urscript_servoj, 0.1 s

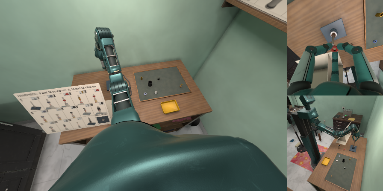R joints 2 58 75 21 -98 157, 667 16 1022, 0 0 -100, -86 -51 0, 15, tips 0 -17 153, 13 7 152, -14 8 153. Torso joints 614. Base. Camera 98 -24 1494, 48 -19 -86, -36 -93 0
servoj([0.0401, 1.0175, 1.3162, 0.3598, -1.7020, 2.7366])
rq_move(229)
set_thumb([0.000, -0.017, 0.153])
set_index([0.013, 0.007, 0.152])
set_middle([-0.014, 0.008, 0.153])
set_torso([0.614])
set_base([0.000, 0.000, 0.0000])

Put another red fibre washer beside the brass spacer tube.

servoj([0.1056, 1.0107, 1.3323, 0.3995, -1.7299, 2.6962])
rq_move(254)
set_thumb([0.000, -0.008, 0.149])
set_index([0.004, 0.002, 0.147])
set_middle([-0.003, 0.001, 0.147])
set_base([0.000, 0.000, -0.0001])
